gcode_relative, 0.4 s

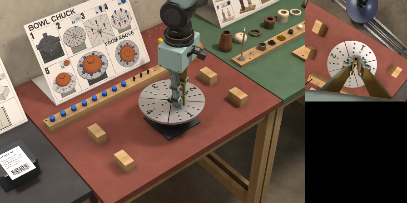R 539 340 119, 0 -1 -100, -52 85 -1, 9. Camera -531 977 1192, 67 -34 -65, -47 -88 -3

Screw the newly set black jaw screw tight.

G91 G1 X0.5 Y0.0 Z0.3 A0.2 B-0.2 C-35.1 S8.1
